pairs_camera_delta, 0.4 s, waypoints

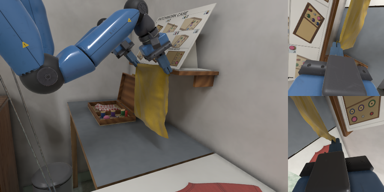R 85 -97 642, 49 73 48, 82 -58 4, 2. L -37 -159 861, 65 74 18, -67 67 -32, 2. Base. Camera 420, 6 -97 -24

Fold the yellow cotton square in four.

R: position x=-2 y=+40 z=+9 rotation rx=+0.0 ry=+0.0 rz=-0.1 grip=-1 | L: position x=-3 y=+39 z=+9 rotation rx=+0.1 ry=+0.0 rz=-0.1 grip=-2 | base forward=+0 left=+0 turn_left=+0.0
